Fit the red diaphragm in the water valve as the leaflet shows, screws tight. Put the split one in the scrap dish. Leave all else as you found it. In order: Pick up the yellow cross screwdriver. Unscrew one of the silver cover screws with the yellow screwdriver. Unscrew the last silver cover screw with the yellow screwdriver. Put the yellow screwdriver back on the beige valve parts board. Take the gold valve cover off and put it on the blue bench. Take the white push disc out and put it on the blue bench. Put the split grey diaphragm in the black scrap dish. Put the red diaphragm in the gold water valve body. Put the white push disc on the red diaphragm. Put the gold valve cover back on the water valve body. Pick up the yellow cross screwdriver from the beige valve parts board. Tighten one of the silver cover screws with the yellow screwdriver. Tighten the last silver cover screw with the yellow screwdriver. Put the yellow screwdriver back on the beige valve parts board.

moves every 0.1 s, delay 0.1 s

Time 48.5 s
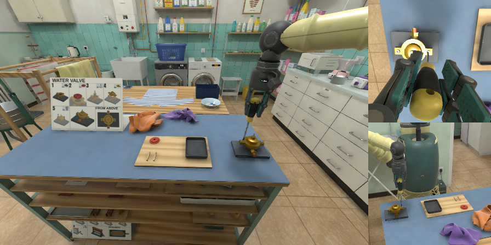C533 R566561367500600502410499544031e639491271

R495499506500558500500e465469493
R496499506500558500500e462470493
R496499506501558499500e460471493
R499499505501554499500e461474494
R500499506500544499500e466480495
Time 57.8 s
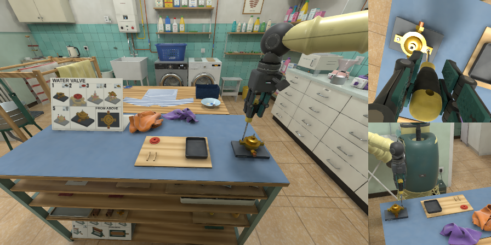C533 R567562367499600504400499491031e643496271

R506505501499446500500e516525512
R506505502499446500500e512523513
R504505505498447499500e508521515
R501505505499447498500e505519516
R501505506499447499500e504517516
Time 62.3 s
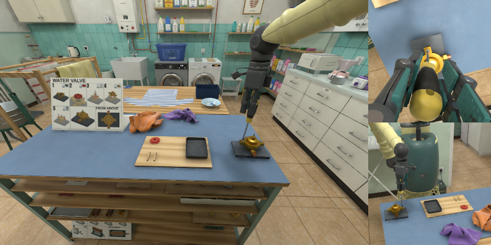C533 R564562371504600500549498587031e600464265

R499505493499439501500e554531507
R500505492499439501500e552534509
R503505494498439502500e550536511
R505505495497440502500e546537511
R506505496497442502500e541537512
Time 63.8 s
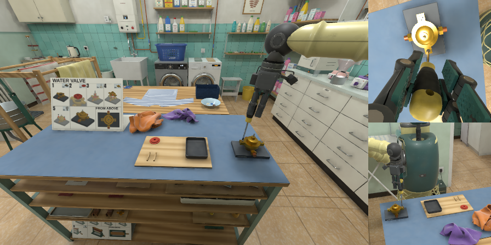C533 R570562368496600502453500412031e651508277

R501505507499447499500e502516516
R499505506500447498500e501515516
R497505506500446498500e500514516
R498505505500457499500
R499505503500478499500
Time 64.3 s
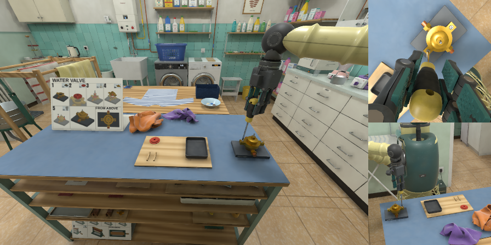C533 R570562371498600498547499412031e653516285

hold
hold
hold
R500504500500506499500
R501501499500511499500
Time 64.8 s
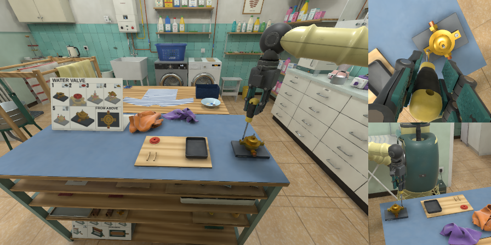C533 R570562372498600497563499422031e652517286

R501495500500511499500
R500487500500512499500
R499483498500523498500e496488494
R498483496500537498500e495485491
R500484495500545499500e493481488
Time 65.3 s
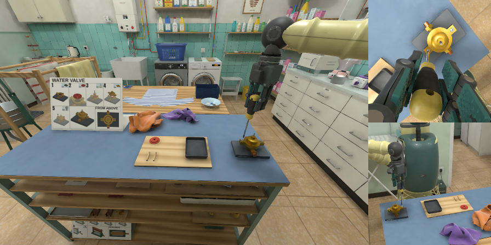C533 R570557371499600498539498408031e651513284

R500484495500548499500e492479487
R500485496499548499500e490478488
R499486497499548498500e489478488
R501489497499549498500e490480486
R504492495500549498500e491481484
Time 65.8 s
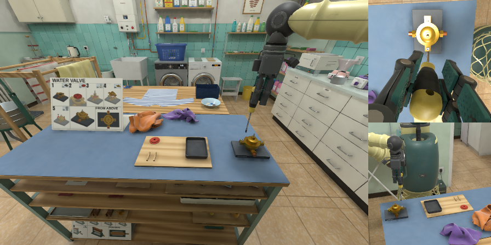C533 R570550369499600498455498411031e646503278

R508496495500549499500e493483483
R510498496500549499500e493483483
R509500497500549498500e492483484
R508500498500549498500e490482484
R508499498500549498500e488482484
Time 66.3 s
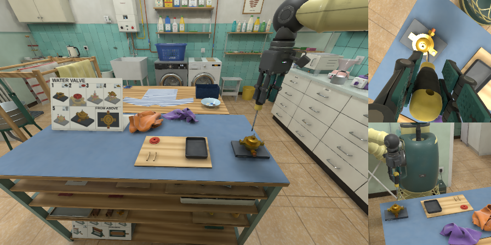C533 R574548367500600498402499482031e642493269

R509498499500549498500e487481484
R510499500500549498500e485480484
R511499499501549499500e483480484
R511500500501548498500e481480485
R512500501501548498500e479479487
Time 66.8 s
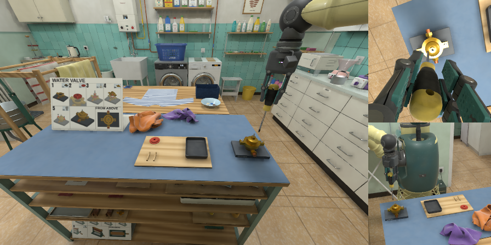C533 R579548366500600498426502567031e634483261

R512501503500549498500e476479489
R512501501501549499500e474479489
R510504501501549499500e471479490
R507508501501548498500e468479494
R504513502501548498500e464480498
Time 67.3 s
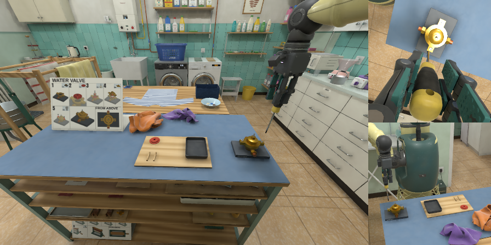C533 R586549367501600498507502600031e621472255

R502515502501547498500e462481501
R502514502501543499500e463483503
R502512501501536499500e468486503
R501509500501526499500e476491502
R500505500500517499500e484495502
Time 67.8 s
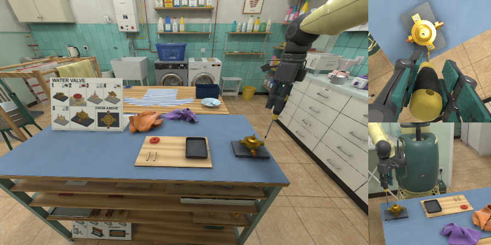C533 R588557368502600498578500563031e603463256

R500502500500509499500
hold
hold
hold
R498505506499500500500
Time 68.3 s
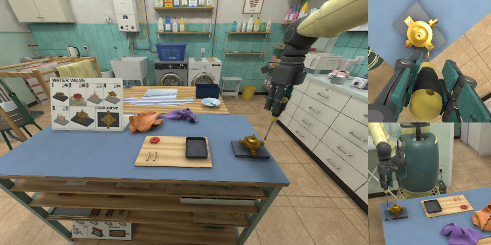C533 R588558368502600498587499550031e598461256

R496511509
R495514508499500499500
R497512501500496499500
R497506498500477500500e522508500
R497505495500456501500e543516497
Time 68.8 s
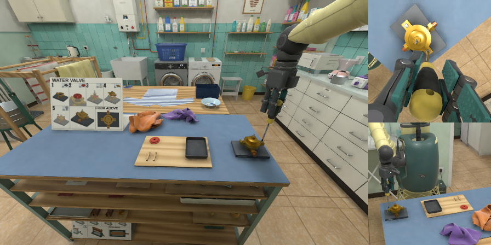C533 R586562371504600497586498551031e596462261

R498505495499444502500e554523496
R498505494499440502500e556527496
R498505493499439501500e556531497
R501505493499439502500e556534497
R502504492499440502500e553536498
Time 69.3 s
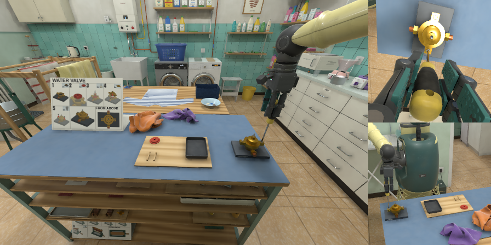C533 R585563368506600501505499600031e620472259

R504504493499439502500e550538500
R504504493499440501500e545538502
R505504494499442501500e540538503
R506504496498444501500e535537505
R507504499497444501500e530535507
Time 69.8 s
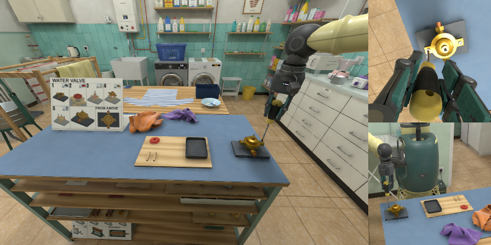C533 R586563365503600506413499550031e644490257

R508504499498445501500e525532508
R507504499499446500500e521529508
R507504501499447500500e517526509
R506504504498447500500e512522512
R504504505498447499500e509519513
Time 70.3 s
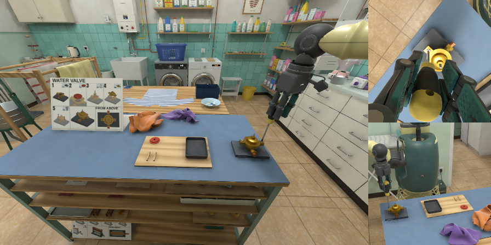C533 R590563365497600505411499453031e656506261

R503504504500447499500e508518513
R504504505500448500500e507518513
R502504507499447500500e505516514
R499504507499447499500
R498504506500447499500
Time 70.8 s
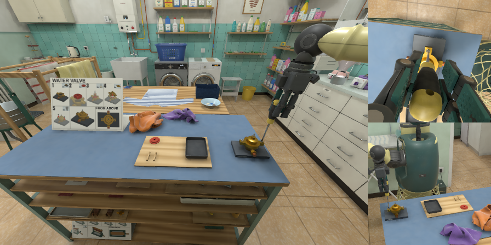C533 R592563368495600500488499401031e660515267

R498504504501447500500e502512513
R499502504500458501500e502511511
R499497502499485500500
R499494498500513499500
R500494495500535499500
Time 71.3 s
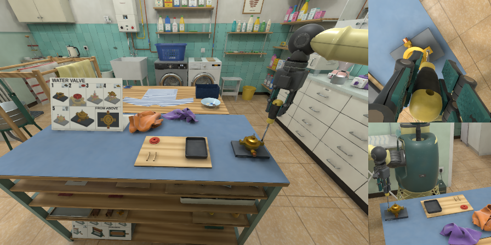C533 R591562370496600496558499418031e660519273

R501497494500548500500e500491488
R501500494500552500500e500491487
R500500493500553500500e498489486
R498498493500553500500e496487487
R496498494500553500500e494484488
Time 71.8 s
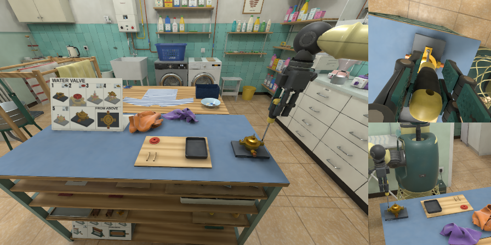C533 R592562367495600500479499402031e659514266

R496499495500552500500e492482489
R496500495500552500500e490481489
R494499496500553500500e487479490
R492498498500553500500e484476492
R492499499500553500500e481474493
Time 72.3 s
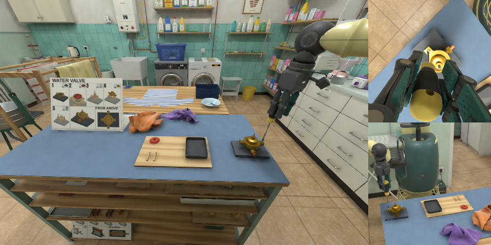C533 R590561364497600504407499463031e655504260

R493500500500555500500e477471494
R493499501500555500500e473469495
R493498503500555500500e469468496
R494499504500556500500e466468498
R495499505500557500500e462467499
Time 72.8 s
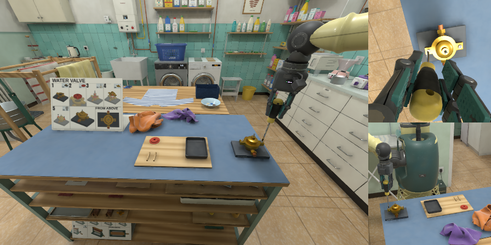C533 R586561365501600504419499559031e641488257

R497499507500557500500e458468500
R498499508500558500500e455469502
R498499508500559499500e454471502
R500499507500558499500e452473503
R502499507500558499500e452476503
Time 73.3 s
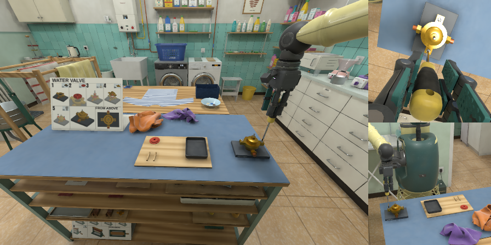C533 R585561369504600500514500599031e619472258

R505499506500558500500e451478504
R505499504500551500500e457482504
R502498501501529499500e475491502
R500499499
hold
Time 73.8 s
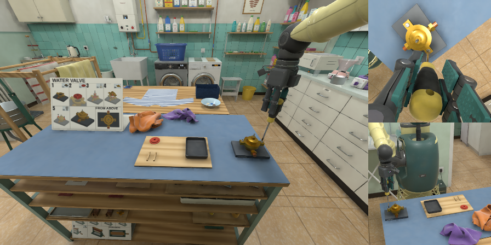C533 R587561371502600497586499550031e598462260

hold
R498505500
R498508501499496500500
R497506498500477500500e520508501
R496503497500456501500e539515496
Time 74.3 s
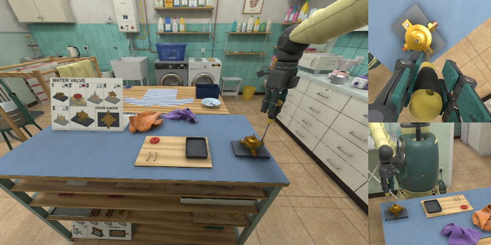C533 R587563371503600497586499552031e597462261

R497503494500444502500e552522494
R498503492500441502500e557527495
R499503492500439502500e557530495
R500504492499439502500e555534498
R502504493498439502500e553537500
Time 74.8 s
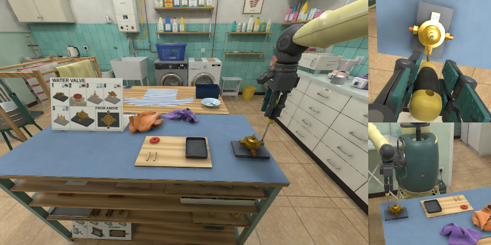C533 R585563368506600502506498600031e620472258

R504504492499439502500e550538500
R505504493499441502500e546539502
R505504495498442501500e540539505
R506504497498442501500e534537507
R507504498498443501500e530535507
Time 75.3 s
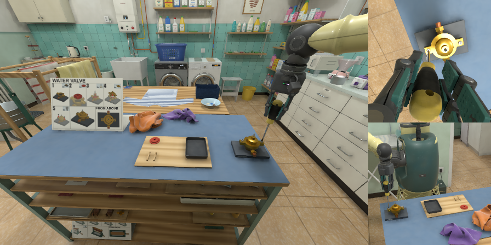C533 R586563365502600506414499550031e644490257

R507504499498445501500e526533508
R506504501498447500500e521529509
R506504503498447500500e517526510
R506504503499447500500e514524511
R505504504499447500500e512522511
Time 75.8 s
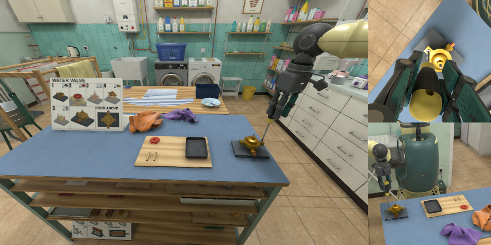C533 R590562365497600504411499454031e656506261

R504504505499447500500e509519512
R503504506499446500500e507517513
R501504505500447500500e505516513
R500504506500447500500e503514514
R499504507499447500500e502513515
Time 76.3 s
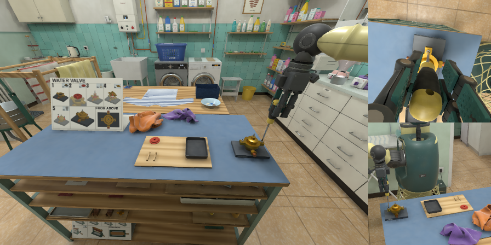C533 R592562367496600500488500401031e660515267

R497504507499446500500e501512516
R497502504500458500500
R500497500500485501500
R502494497500512501500
R502494495500535500500
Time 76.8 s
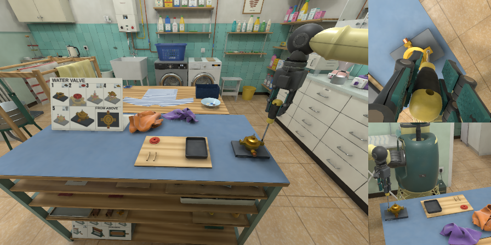C533 R591562370497600497558499418031e660519273

R500498495499548499500e499490488
R500499494499552500500e499490488
R500500493500552500500e498489486
R498499493500553500500e496486486
R496499493500553500500e494484488
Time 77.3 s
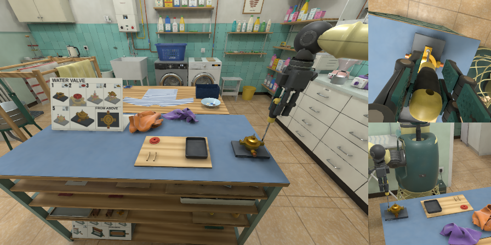C533 R592561367495600500480499402031e659514266

R495498494500553500500e492482489
R495499495500553500500e490481489
R494499496500553500500e487479491
R493499498500553500500e484476492
R493499499500553500500e480473494
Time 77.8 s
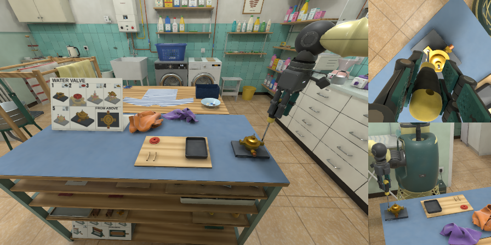C533 R590561364497600504407499463031e655504260

R492499501499554500500e476471495
R492499502500555500500e472469496
R493499503500555500500e469469496
R494498504500555500500e466468498
R496499505500556500500e462468499
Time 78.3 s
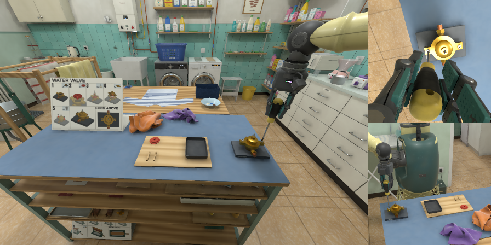C533 R586561365501600504420499560031e641488257

R496499507500558499500e458467500
R497499507500558499500e456469502
R498499508500558499500e454471503
R502499507500558500500e453474503
R504499507500558500500e452476503
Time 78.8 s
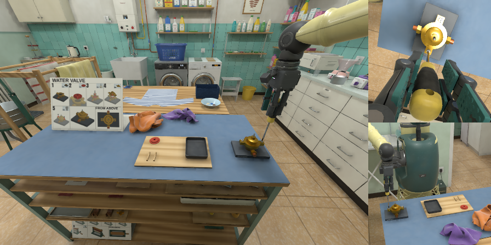C533 R585561368504600500514500599031e619472258

R503499506500558499500e451478504
R504499505500551499500e456483504
R502499503500529499500e474491502
R501499499501509499500
hold
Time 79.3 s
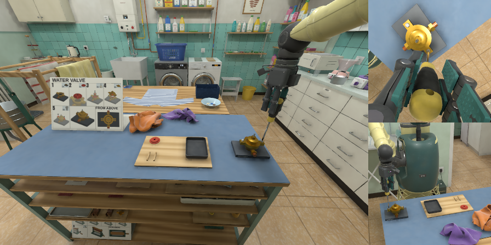C533 R587561371503600497586500551031e598462261

R499499499
hold
hold
R499500500
hold
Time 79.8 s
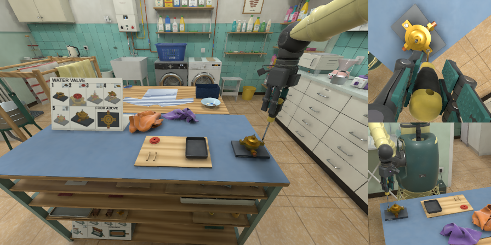C533 R587561371503600497587499550031e597462260

hold
hold
R499504500
R500508500500496501500
R497507498500477500500e522508501
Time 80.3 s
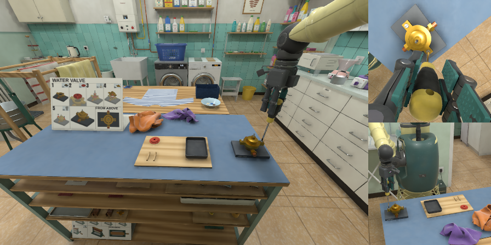C533 R586562371503600497586499551031e596462261

R496503496500456500500e539515497
R496503494500444501500e551521495
R498504494499440502500e556526495
R499504493499440502500e556530496
R501504492499439502500e556534496
